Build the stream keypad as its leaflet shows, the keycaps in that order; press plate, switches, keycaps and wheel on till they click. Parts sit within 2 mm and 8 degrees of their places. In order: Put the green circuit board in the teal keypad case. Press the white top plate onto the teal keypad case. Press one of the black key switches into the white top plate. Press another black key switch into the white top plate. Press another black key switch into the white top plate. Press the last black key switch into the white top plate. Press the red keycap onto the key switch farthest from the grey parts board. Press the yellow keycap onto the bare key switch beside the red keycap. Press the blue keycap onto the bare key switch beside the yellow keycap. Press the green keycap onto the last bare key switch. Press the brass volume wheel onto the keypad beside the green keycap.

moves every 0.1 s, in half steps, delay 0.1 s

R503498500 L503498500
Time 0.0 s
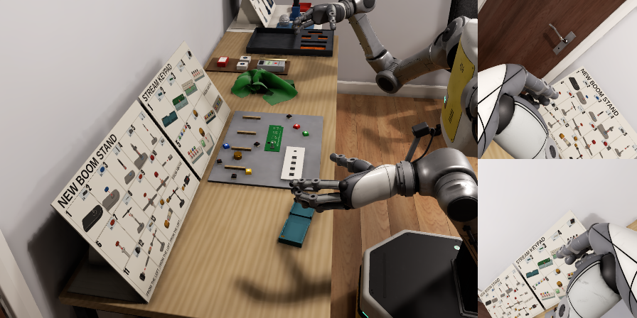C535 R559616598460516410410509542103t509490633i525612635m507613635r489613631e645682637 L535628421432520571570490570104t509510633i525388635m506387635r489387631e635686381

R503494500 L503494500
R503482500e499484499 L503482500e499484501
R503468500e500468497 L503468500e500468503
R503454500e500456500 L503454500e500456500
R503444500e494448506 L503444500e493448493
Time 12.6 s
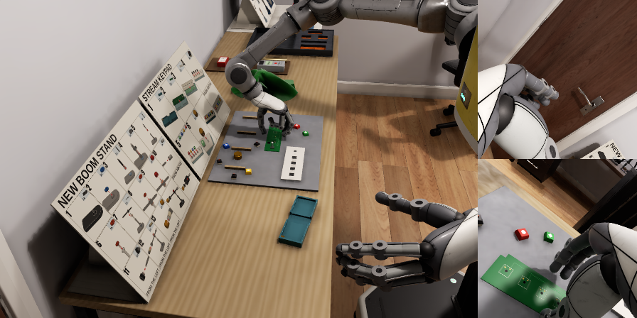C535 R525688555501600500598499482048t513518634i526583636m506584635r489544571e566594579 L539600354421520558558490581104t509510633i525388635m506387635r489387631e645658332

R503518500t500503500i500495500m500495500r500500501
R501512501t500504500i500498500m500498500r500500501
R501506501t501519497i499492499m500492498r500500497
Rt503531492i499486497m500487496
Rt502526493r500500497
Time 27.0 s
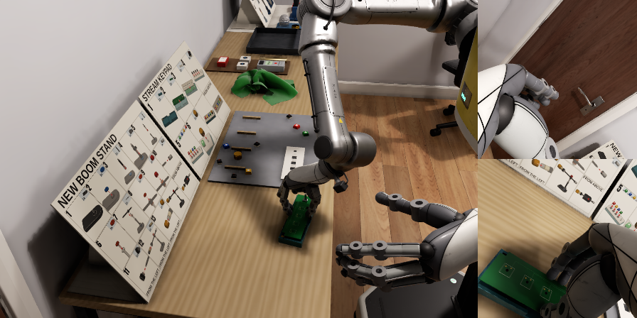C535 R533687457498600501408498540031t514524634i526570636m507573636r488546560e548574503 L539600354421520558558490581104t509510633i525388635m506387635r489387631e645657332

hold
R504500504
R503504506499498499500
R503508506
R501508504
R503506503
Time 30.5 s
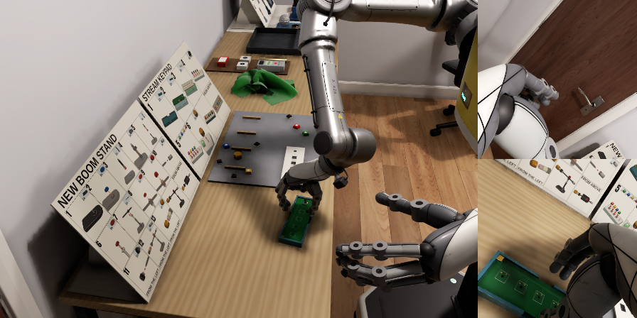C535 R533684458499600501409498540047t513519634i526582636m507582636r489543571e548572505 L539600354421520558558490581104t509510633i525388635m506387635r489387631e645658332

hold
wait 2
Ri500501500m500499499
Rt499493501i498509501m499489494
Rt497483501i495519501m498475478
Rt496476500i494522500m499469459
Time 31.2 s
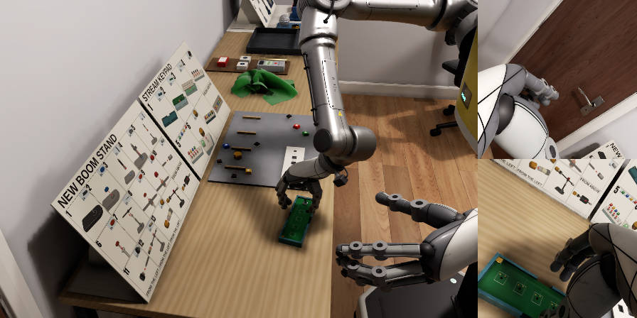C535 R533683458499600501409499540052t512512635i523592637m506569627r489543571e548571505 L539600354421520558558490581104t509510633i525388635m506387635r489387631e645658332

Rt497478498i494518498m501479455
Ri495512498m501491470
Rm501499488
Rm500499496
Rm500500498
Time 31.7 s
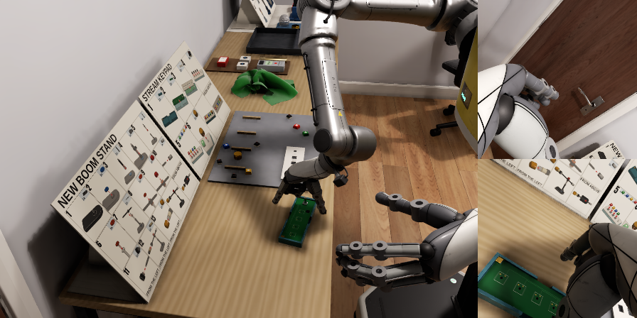C535 R533683457499600501409499540073t509490633i516611634m507547582r489543571e548571505 L539600354421520558558490581104t509510633i525388635m506387635r489387631e645658332

R503492506499500501500t501504501i500497501
R504484510496500501500t501508501i500494501
R504476524490498504500t502510501i500491501
R502470545483496508500t502510500i500490500
R504470574476492509500t502509499i500490499
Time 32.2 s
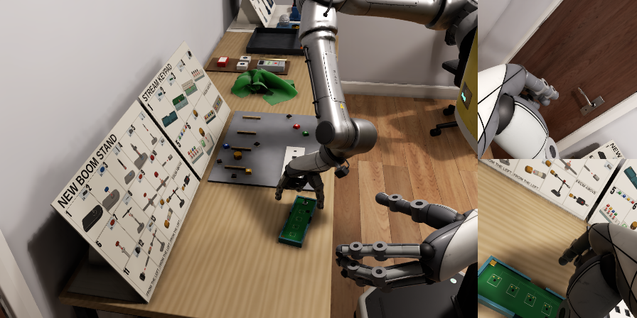C535 R533679462496600494408498539057t510501634i516601636m506547580r489543571e548566512 L539600354421520558558490581104t509510633i525388635m506387635r489387631e645658332

R506472596470490509500t502509497i500490496
R509478611473490509500t502508495i500492495
R509488616479490507500t500508500i500493500m500500499r500500499e524482635
R507496615491490503500t500500499i500500499m501500500r500501500e530480615
R507502612504490499500t500502499i500499500r500501500e532474591
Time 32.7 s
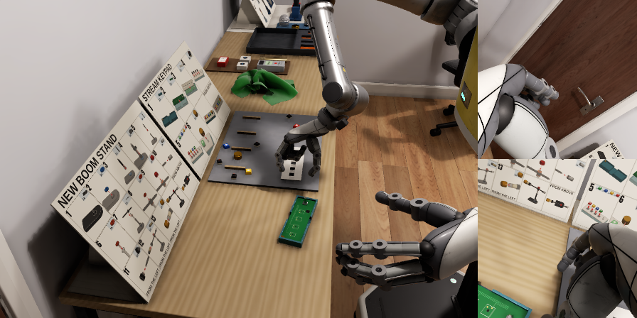C535 R535675486491596474405499531039t513513632i516589633m506547580r489543571e552561540 L539600355421520558558490581104t509510633i525388635m506387635r489387631e645658332

R506512608516490496500t501510498i501491498m500500498r500500499e528480564
R505530601526490492500t500500499i500501499m499500500r500499500e521508560
R502540584531490492500t500501500i500499500e512528553
R501544565531492492500t500507499i501493499m500500498r500500498e499534523
R502538542523494495500t501517497i502482497m500500496r500500497e490524493
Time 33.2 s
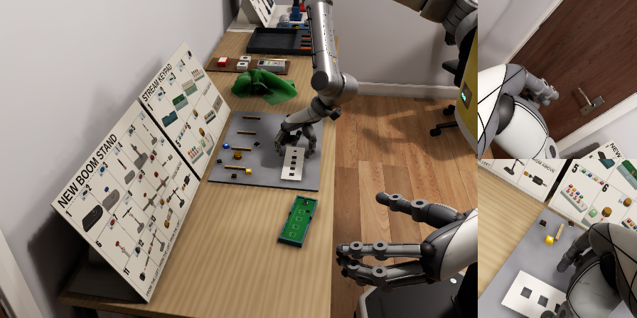C535 R536683513499600494402500521032t514517630i517584631m506547579r489543571e558562560 L539600354421520558558490581104t509510633i525388635m506387635r489387631e645658332

R502530523514498497500t500514497i501486497r500500497
R503518509t499507498i500494498m500500497r500500497
R503510503t497484500i498517500m500500504r500500503
Rt499491497i499508495
Rt500494495i499507494
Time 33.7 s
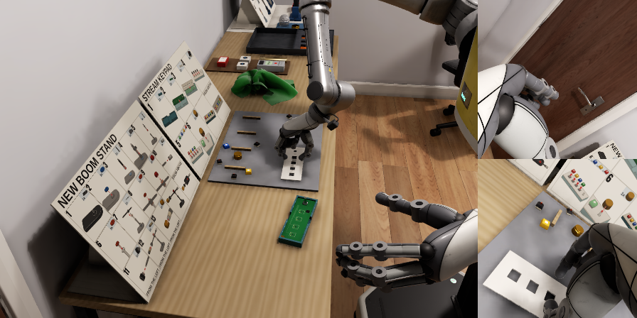C535 R536688516500600500402500520025t514522628i517580629m506547578r489543569e557565558 L539600354421520558558490581104t509510633i525388635m506387635r489387631e645658332

Rt499496498i499504499
Rt498493503i499509505
hold
hold
R501508501t499496501
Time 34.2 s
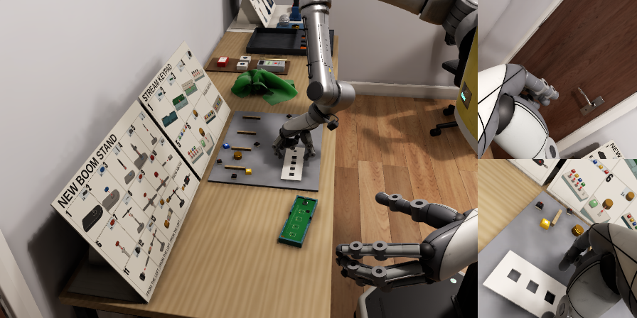C535 R536688516500600500402500520038t513513628i516589629m506547580r489543571e556565558 L539600354421520558558490581104t509510633i525388635m506387635r489387631e645658332

R501516501
R501522501t500500499
R501522501t500502499
R501518501t500502500
R501512501
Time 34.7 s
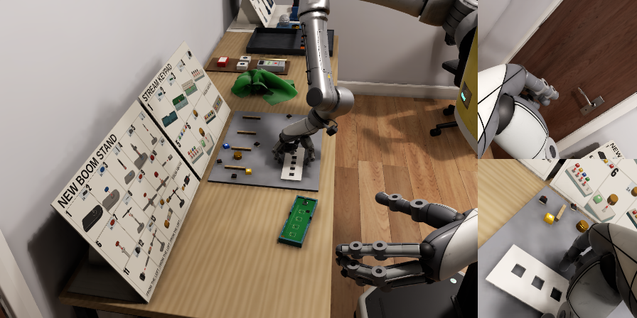C535 R536693516500600500402500520039t513513628i516589629m506547580r489543571e555570558 L539600354421520558558490581104t509510633i525388635m506387635r489387631e645658332

hold
hold
hold
Rt500502498i500498498
Rt501505495i500494495
hold
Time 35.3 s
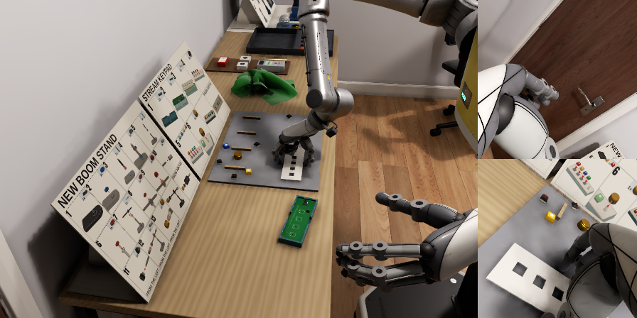C535 R536693516500600500402500520037t513514627i516588628m506547580r489543571e555570558 L539600354421520558558490581104t509510633i525388635m506387635r489387631e645658332

Rt501504497i501495497
Rt499500503i500498501
Rt500503503i501496501m500500498r500501498
Rt500504503m500500496r500500497
Rt500505499i501495498r500500497
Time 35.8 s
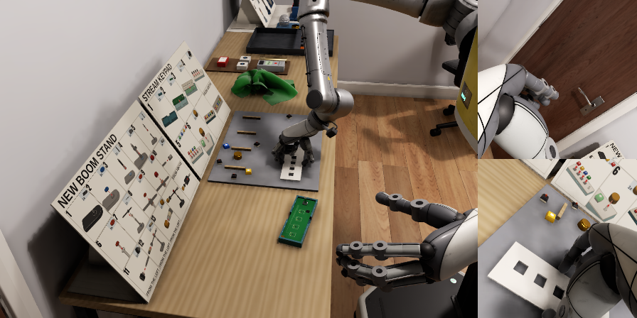C535 R536693516500600500402500520032t514517626i516583626m506547578r489544569e555571558 L539600354421520558558490581104t509510633i525388635m506387635r489387631e645658332

Rt500505499m500500497r500500497
Rt500504499m500500497r500500497
Rt500505499m500500497r500501497
Rt500505499m500500497
hold
hold
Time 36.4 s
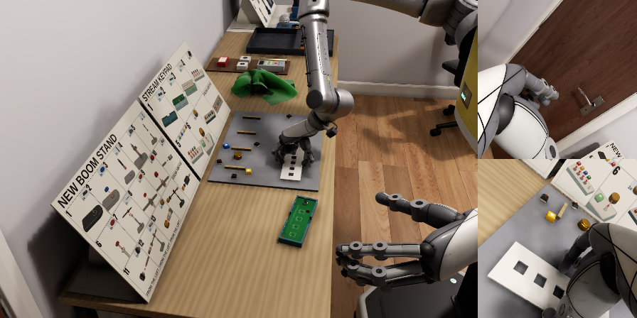C535 R536693516500600500402500520031t514517625i517582624m506547572r489544565e555571558 L539600354421520558558490581104t509510633i525388635m506387635r489387631e645658332

R501498501
R501494501
R501488501
R503482500t500505499i501494498m500500499r500501499
R503478500t500506499m500501498r500501498
R503476503t500506499i501493498m501501497r500501497
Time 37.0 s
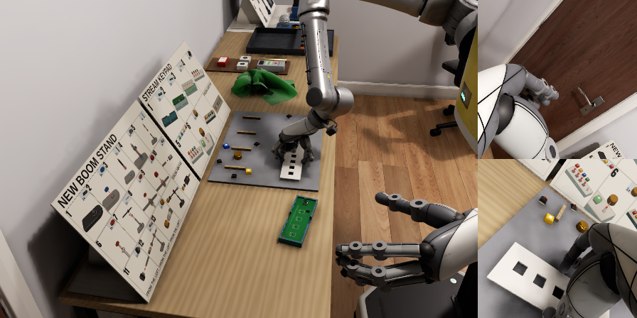C535 R536691516500600500402500520030t514518625i517582624m506547571r489545564e556568558 L539600354421520558558490581104t509510633i525388635m506387635r489387631e645658332

R501478501t501508497
R501482501t501508497m500500498r500501498
Rt501508498
R501494501
hold
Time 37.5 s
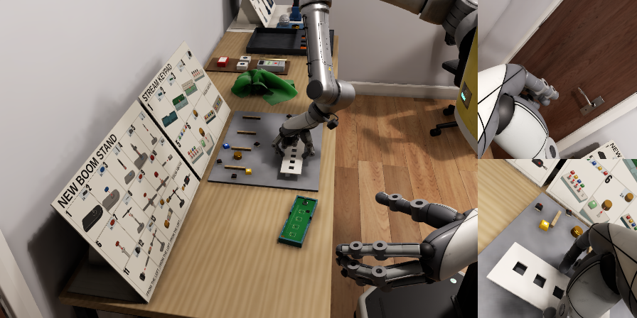C535 R536687516500600500402500520031t514518624i517582624m507548568r489546561e557565559 L539600354421520558558490581104t509510633i525388635m506387635r489387631e645658332

hold
hold
R503490497
R503482492
R502472479500502500500
R501466463500504500500
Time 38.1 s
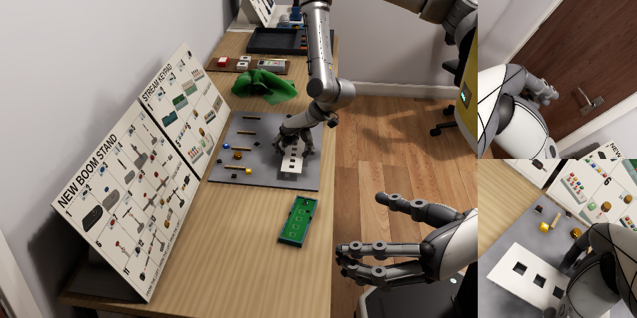C535 R536684515500600500402500520031t514518624i517582624m507548568r489547561e557562557 L539600354421520558558490581104t509510633i525388635m506387635r489387631e645658332

R498458443500506500500e488470447
R497456425500506500500e486472433
R498466411500506500500e482484423
R498480402499508499500e479502417
R497490398497508500500e479512412
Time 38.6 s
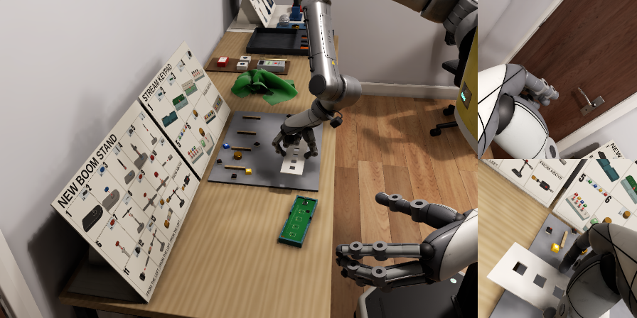C535 R535675496500600500403500526031t514518624i517582624m507548568r489547561e553557540 L539600354421520558557490581104t509510633i525388635m506387635r489387631e645658332

R498496397497508500500
R499502398499508501500
R499506398497508500500
R499514404497506500500
R498524414497506500500
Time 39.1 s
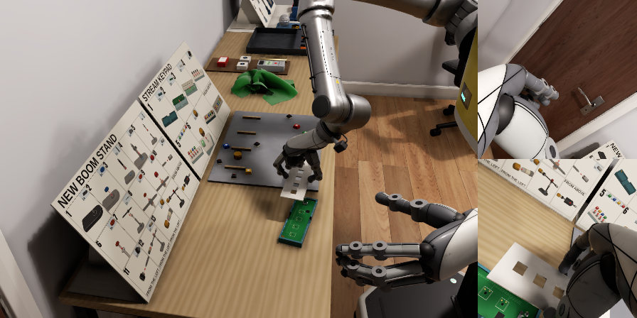C535 R534676469500600498406501533031t514518624i517582624m507548568r489547561e549564518 L539600354421520558557490581104t509510633i525388635m506387635r489387631e644658332

R500530431499506501500
R500530448499504501500
R501524475
R502518493
R501510501
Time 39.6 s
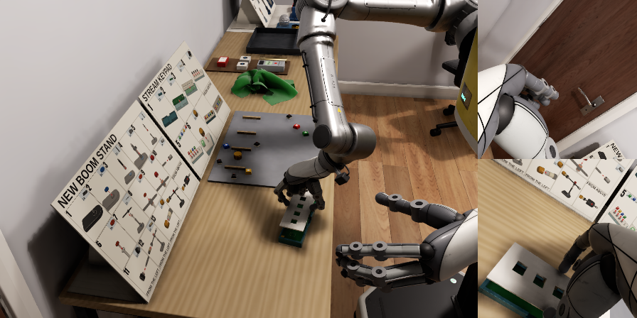C535 R533683454500600498407501537031t514518624i517582624m507548568r489547561e548573507 L539600354421520558558490581104t509510633i525388635m506387635r489387631e644658332

hold
Rt501508499i501492498r500500499
hold
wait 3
R501504501500502500500
R501508501
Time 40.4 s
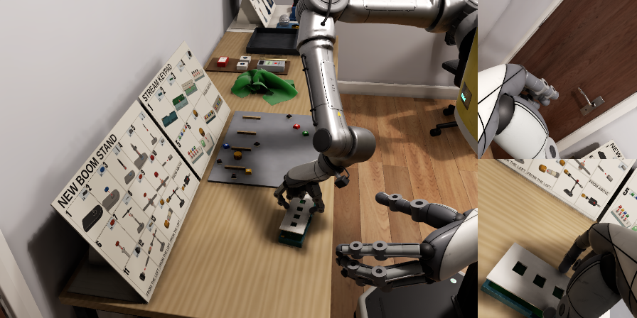C535 R533684454500600498407501537031t514518624i517582624m507548568r489546560e548574507 L539600354421520558558490581104t509510633i525388635m506387635r489387631e644658332

R501512501499502499500
R501514501
R501514501
R501514501
R501514501
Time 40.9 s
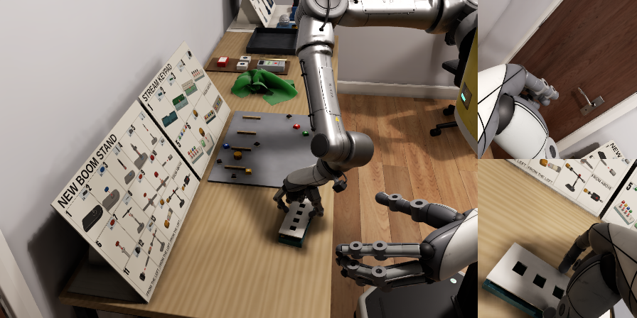C535 R533688455501600497407502538031t514518624i517582624m507548568r489546560e547577507 L539600354421520558558490581104t509510633i525388635m506387635r489387631e644658332

R503512503
R503508503
R501506501
hold
hold
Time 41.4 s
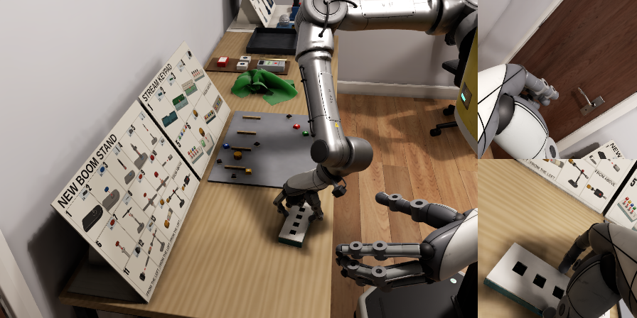C535 R533691455501600497407502538031t514518624i517582624m507548568r489546560e547579506 L539600354421520558558490581104t509510633i525388635m506387635r489387631e644658332

hold
Rt501513498i501487496r500500501
Rt502519496i502482493
Rt502520496i502481493
R501502501t502520496i503481493
R503506503t502520496
R503508503t502520496r500500499
R503510503t502520496
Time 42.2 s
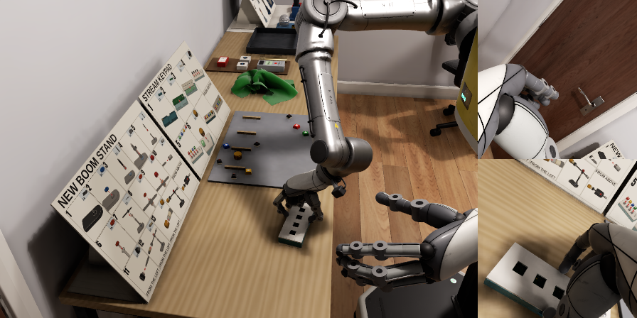C535 R533691454501600497407502538031t514517624i517582623m507548568r489547561e547580506 L539600354421520558558490581104t509510633i525388635m506387635r489387631e644658332

R503512503t502520496
Rt502520496
Rt502520497
R504506502t502520497
R504502502t502520497
R504498502t502520497
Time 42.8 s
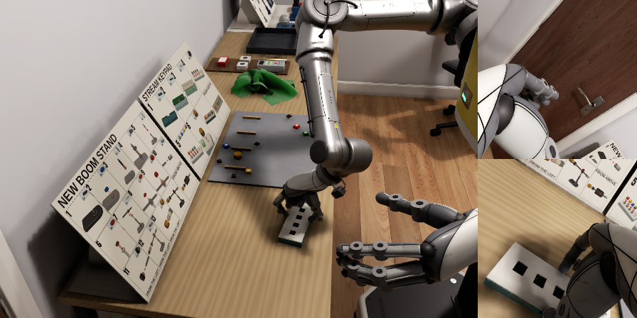C535 R533691454501600497408502538031t514517624i517582623m507548568r489546560e547580506 L539600354421520558558490581104t509510633i525388635m506387635r489387631e644658332

R504496502t502520497
Rt502520496
Rt502520496
Rt502520496
Rt502520496
Rt501515497i502485495
Rt500505500i500495499
Rt500499500i500501500
Rt500499501
Rt500498501i500501500
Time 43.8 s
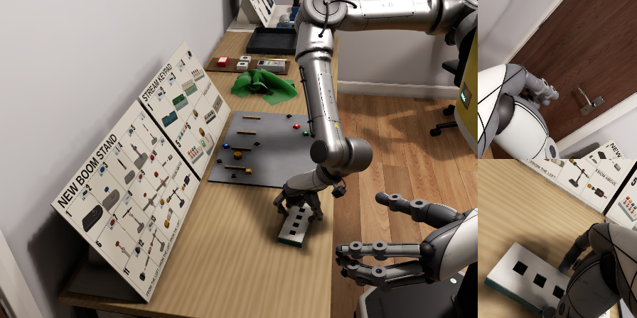C535 R533691454501600497407502538031t514518624i517583624m507548568r489546560e547579506 L539600354421520558558490581104t509510633i525388635m506387635r489387631e644658332

Rt500498502i500502502
Rt499496504i500505505m500499502r500499502
Rt499495504i500506506m500499506r500499505
Rm500500506r500499507
Rt500499500m500500507r500499506
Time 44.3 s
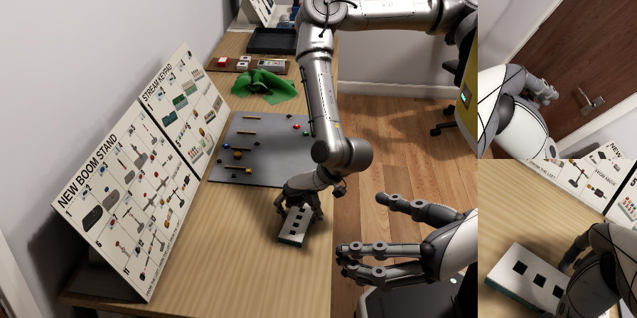C535 R533691454501600497407502538040t513512629i517590630m507547573r489545565e547579506 L539600354421520558558490581104t509510633i525388635m506387635r489387631e644658332

Rt500499500m500500506r500499505
Rt500500499r500498504
Rm500500503r500499503
R501496501
R501492501
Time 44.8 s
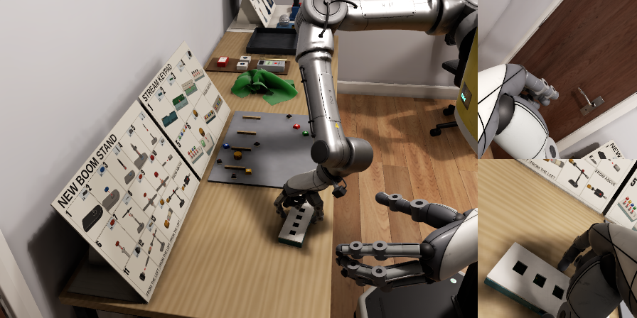C535 R533691454501600497407502538040t513512629i517590630m507547580r489543571e547579506 L539600354421520558558490581104t509510633i525388635m506387635r489387631e644658332

R501486501
R501480501
R503476503
R503478503
R501484501
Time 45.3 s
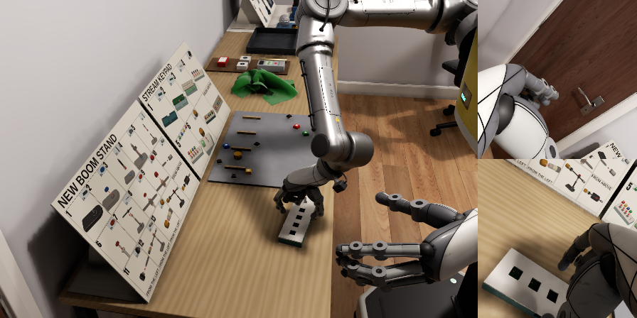C535 R533686455500600497407501538040t513512629i517590630m507547580r489544571e547576507 L539600354421520558558490581104t509510633i525388635m506387635r489387631e644658332

R501490501
hold
hold
R501498501
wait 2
Rt499498502i499503502
Rt498492505i499510505
Rt497484505i500517504
Rt497481502i501516502
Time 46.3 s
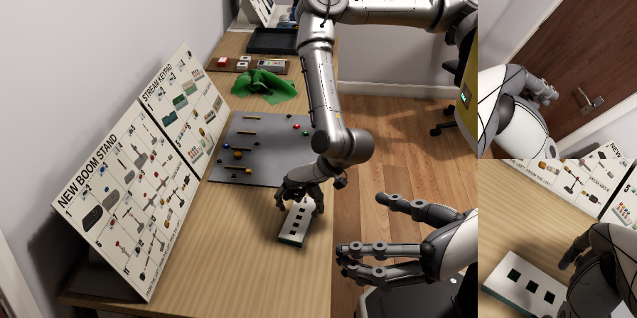C535 R533685455501600497407502538045t512509631i516595633m507547580r489544571e547575507 L539600354421520558558490581104t509510633i525388635m506387635r489387631e644658332

Ri501510500
Ri500504499
hold
hold
Ri500501500
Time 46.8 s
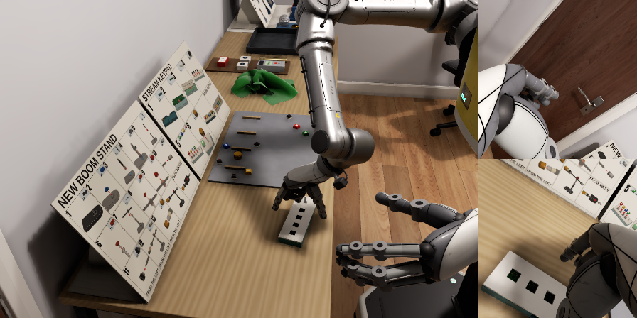C535 R533685455501600497407502538072t509490633i516611634m507547580r489544571e547575507 L539600354421520558558490581104t509510633i525388635m506387635r489387631e644658332

hold
R501496501t501504501i500493502
R500490506497500503500t501508501i500489502
R497482511493498504500t502510501i500489501
R490476521486496505500t502511500i500491499
